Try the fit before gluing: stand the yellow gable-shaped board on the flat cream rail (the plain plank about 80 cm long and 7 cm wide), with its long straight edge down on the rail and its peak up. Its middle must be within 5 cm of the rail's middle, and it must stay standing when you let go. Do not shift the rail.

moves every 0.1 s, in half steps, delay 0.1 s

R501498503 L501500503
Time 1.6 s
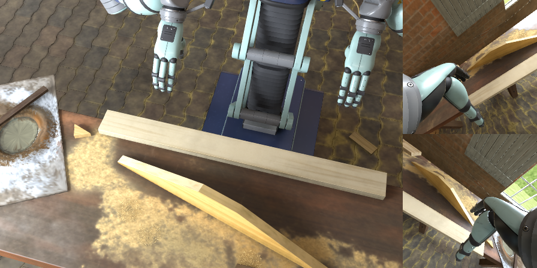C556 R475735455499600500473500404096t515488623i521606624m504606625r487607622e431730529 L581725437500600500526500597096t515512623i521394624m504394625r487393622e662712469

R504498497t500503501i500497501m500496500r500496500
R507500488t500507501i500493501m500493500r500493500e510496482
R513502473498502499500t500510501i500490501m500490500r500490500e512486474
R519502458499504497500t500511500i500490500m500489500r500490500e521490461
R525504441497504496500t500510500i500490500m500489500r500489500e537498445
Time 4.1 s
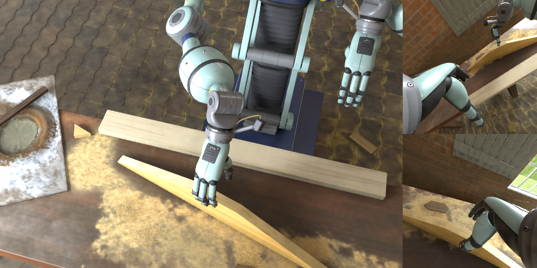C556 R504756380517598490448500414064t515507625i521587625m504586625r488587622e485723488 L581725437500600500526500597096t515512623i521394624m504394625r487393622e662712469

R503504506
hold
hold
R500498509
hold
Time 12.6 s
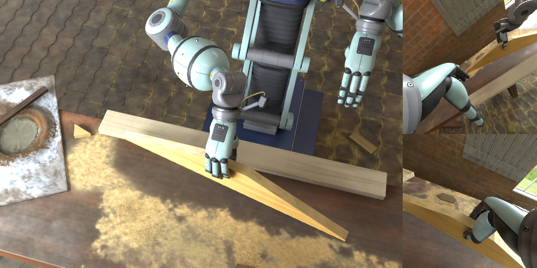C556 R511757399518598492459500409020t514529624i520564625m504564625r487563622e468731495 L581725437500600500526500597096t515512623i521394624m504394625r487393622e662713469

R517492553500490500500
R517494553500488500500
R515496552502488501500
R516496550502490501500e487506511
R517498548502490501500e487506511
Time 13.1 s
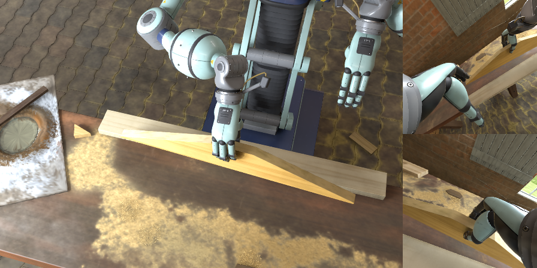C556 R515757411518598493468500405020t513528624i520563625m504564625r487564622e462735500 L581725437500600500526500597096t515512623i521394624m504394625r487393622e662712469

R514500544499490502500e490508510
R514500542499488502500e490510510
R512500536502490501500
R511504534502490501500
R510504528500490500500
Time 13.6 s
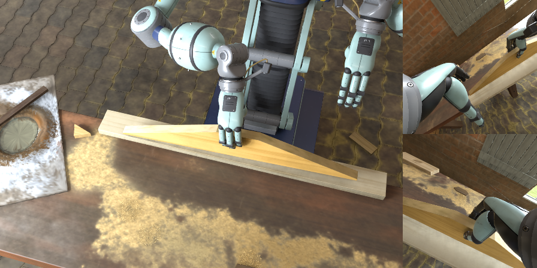C556 R518759420518598495476499403020t513528624i520563625m504564625r487564622e458737503 L581725437500600500526500597096t515512623i521394624m504394625r487393622e662712469

R505504523500490500500t502534486m501489495
R506502519500492500500
R505504516502494501500
R504504514
R501504510
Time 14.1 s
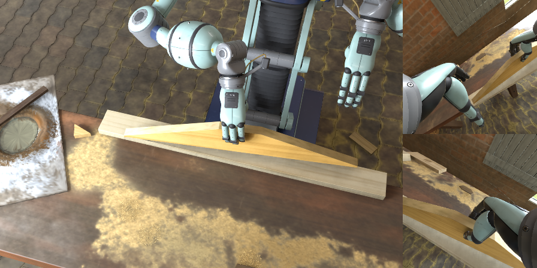C556 R519761425518598497483500401020t513528624i520563625m504564625r487564622e456739506 L581725437500600500526500597096t515512623i521394624m504394625r487393622e662712469

R501502507
R502500505
Rt503534486m500489495
R503496504
R501496503
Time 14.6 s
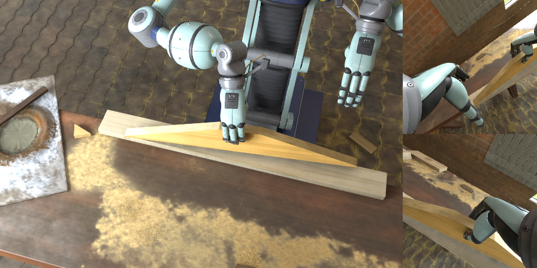C556 R520763426518598497483500401020t514528624i520563625m504564625r487564622e456740506 L581725437500600500526500597096t515512623i521394624m504394625r487393622e662712469

hold
hold
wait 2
R502496505
hold
R500496504499502502500
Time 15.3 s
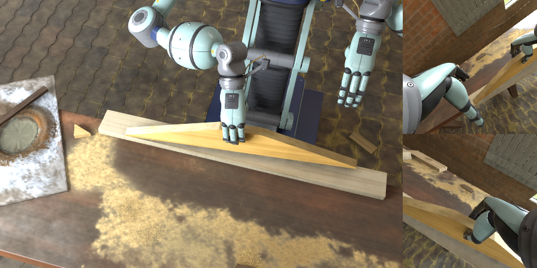C556 R520763426518598497483500401020t514528624i520563625m504564625r487564622e456740507 L581725437500600500526500597096t515512623i521394624m504394625r487393622e662712469

R501496503499504502500
R503498504
R503498504500504500500t504534486
R501498503500504500500
R501498503500504500500
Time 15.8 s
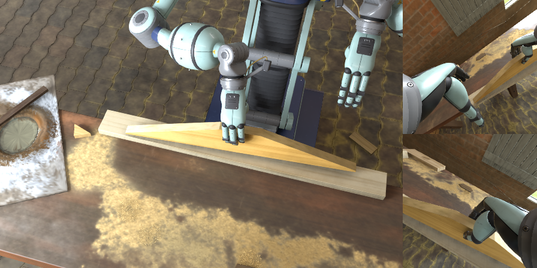C556 R520764426517598496480500402020t515528624i520563625m504563625r487563622e456740506 L581725437500600500526500597096t515512623i521394624m504394625r487393622e662712469

R501500503500504500500
R502498505500504500500
R502498505501504503500
R503498504501504503500
R501498503500504500500r500497500
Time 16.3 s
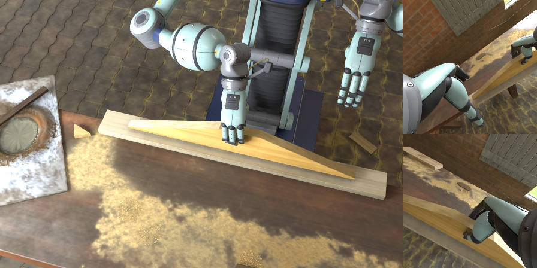C556 R520765426516599496476500403020t515528624i520563625m504563625r487563622e457741506 L581725437500600500526500597096t515512623i521394624m504394625r487393622e662712469

hold
R500496504500502500500
hold
R503496504r501495499
hold
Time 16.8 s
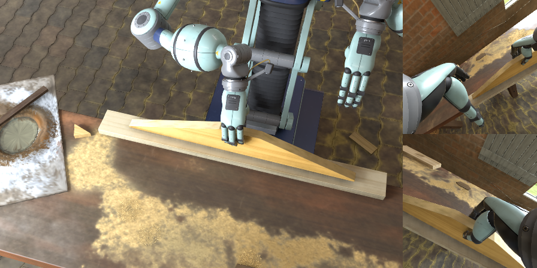C556 R520765426516599496475500403020t515528624i520563625m504563625r487563622e458741506 L581725437500600500526500597096t515512623i521394624m504394625r487393622e662712469

hold
R501494503500502500500
hold
hold
hold
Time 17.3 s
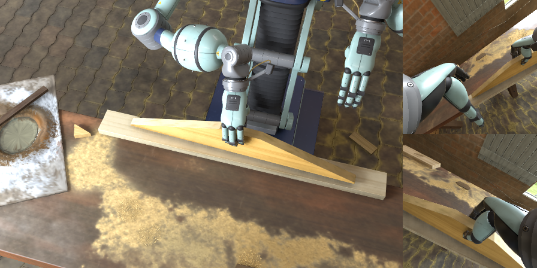C556 R520765426516599496474500403020t515528624i520563625m504563625r487563622e458741506 L581725437500600500526500597096t515512623i521394624m504394625r487393622e662712469

R500496504
R500496504500498500500
R501498503
hold
R501496503
R501496503499498502500
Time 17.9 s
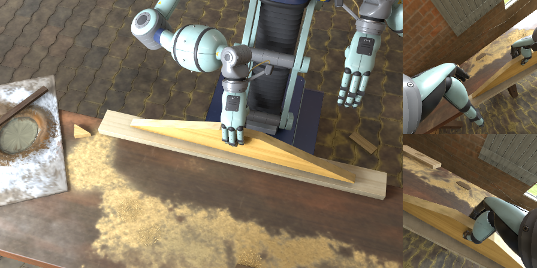C556 R520766426516599496475500403020t515528624i520563625m504563625r487562622e458741506 L581725437500600500526500597096t515512623i521394624m504394625r487393622e662712469

R501498503
hold
R500496504
R502496505
R502498505
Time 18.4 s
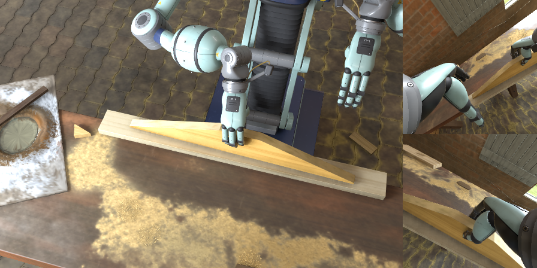C556 R519766426516599496476500403020t515528624i520563625m504563625r487562622e458742506 L581725437500600500526500597096t515512623i521394624m504394625r487393622e662712469

hold
Rt501534486i500478491r500495499
R501498503
hold
R500500504
hold
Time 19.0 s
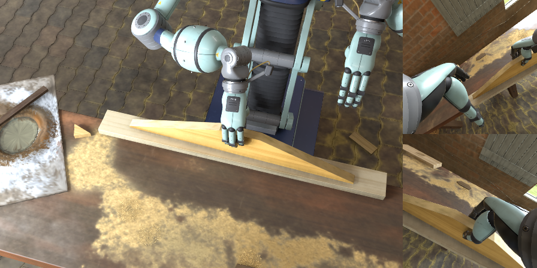C556 R520767426516599496476500403020t515528624i520563625m504563625r487562623e458742506 L581725437500600500526500597096t515512623i521394624m504394625r487393622e662712469

R501496503 L501500503
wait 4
Ri500479491r501494498
Rt500532488i500480492m500490496
R501498503t500516495i500490497m500495498r500497499
Rt499500500i499500500m500501500r499500500
Rt500500499i499501500r500501500
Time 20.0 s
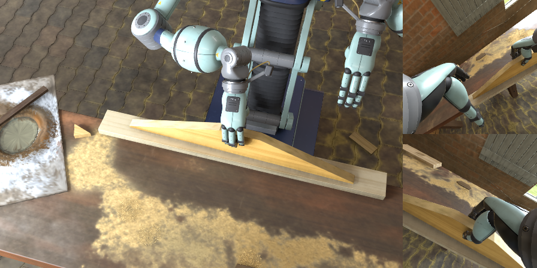C556 R519767426516599496476500403020t515527624i521563625m504563625r487562623e458742506 L581725437500600500526500597096t515512623i521394624m504394625r487393622e662713469

Rt500500499i499501500m500501500r500502500
Ri500501500m500501500
Rt500499500i500501500m500502500r500502500
Rt500496501i500505500m500505500r500505500
Rt500493501i500508500m500508500r501509499
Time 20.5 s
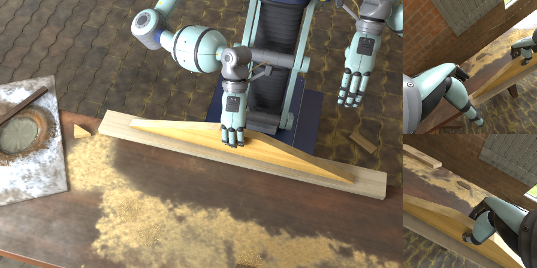C556 R520767426516599496476500403025t515525624i520566626m504566625r487565623e458742506 L581725437500600500526500597096t515512623i521394624m504394625r487393622e662713469

Rt500492500i500510500m500510500r501512499
Rt500491500i500511500m500511500r501511499
Rt500491500i500511500m500511500r500512500
Rt500490500i500511500m500511500r500511500
Rt500492500i501508500m500508500r500509500
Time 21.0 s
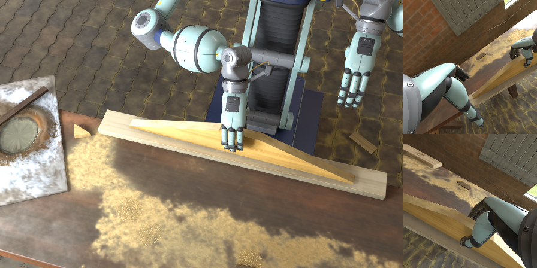C556 R520767426516599496476500403054t515512625i520582626m504581625r488582622e458742506 L581725437500600500526500597096t515512623i521394624m504394625r487393622e662713469

hold
hold
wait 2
R502494505t500497500i500502500m500503500r500502500
R502486505t500494500i500506500m500506500r500506500
R501474503t500491500i500509500m500509500r500509500
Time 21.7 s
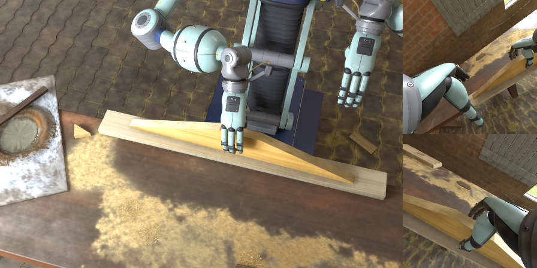C556 R520766426516599496476500403069t515505625i521589626m504589625r488590622e457741506 L581725437500600500526500597096t515512623i521394624m504394625r487393622e662713469

R501464503t500490500i500510500m500510500r500510500
R500456504t500489499i499507500m500511500r500511500
R497450505t500491498i500509498m500510500r500509500
R493446508
R492444511
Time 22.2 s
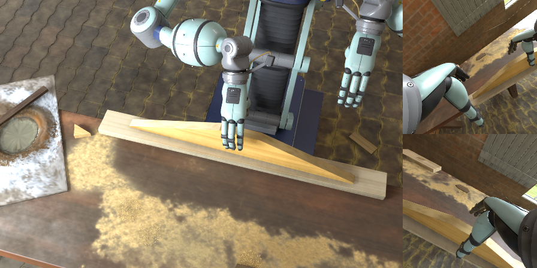C556 R519757426516599496476500403096t515490624i521602625m503604626r488604622e458738504 L581725437500600500526500597096t515512623i521394624m504394625r487393622e662713469

R490444515
R486446517
R481450522
R476454528e480478507
R470460534
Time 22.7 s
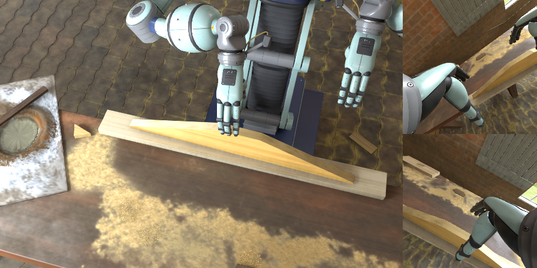C556 R515742430516599496476500403096t515488623i521606624m503606625r488606622e453730504 L581725437500600500526500597096t515512623i521394624m504394625r487393622e662713469

R465464538
R462474541
R461478542
R465484540
R469486536
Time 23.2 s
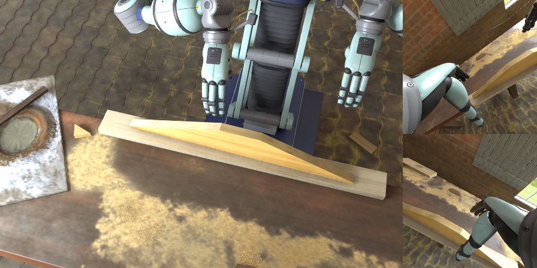C556 R505735440516599495476499403096t515488623i521606624m503606625r488606622e445728511 L581725437500600500526500597096t515512623i521394624m504394625r487393622e662712469

R477492529
R485494519
R494496511
hold
hold
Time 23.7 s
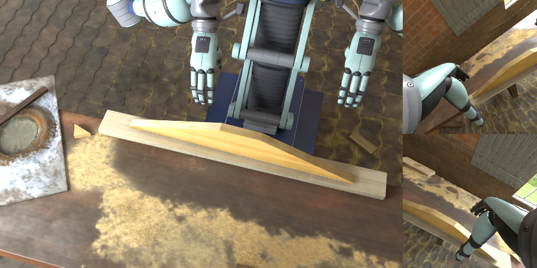C556 R500734445516599496476500403096t515488623i521606624m503606625r488606622e441728514 L581725437500600500526500597096t515512623i521394624m504394625r487393622e662712469

R501498503
hold
hold
hold
hold
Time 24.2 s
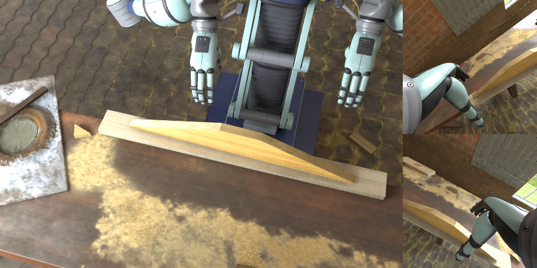C556 R500734445516599496476500403096t515488623i521606624m503606625r488606622e441728514 L581725437500600500526500597096t515512623i521394624m504394625r487393622e662712469

hold
hold
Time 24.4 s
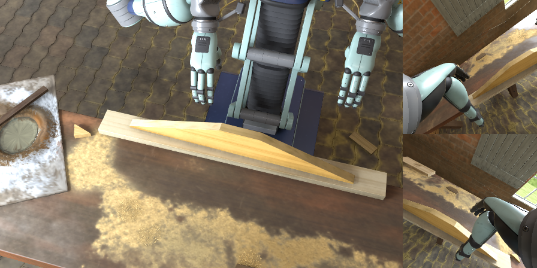C556 R500734445516599496476500403096t515488623i521606624m503606625r488606622e441728514 L581725437500600500526500597096t515512623i521394624m504394625r487393622e662712469

hold
hold
hold
hold
hold
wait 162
done
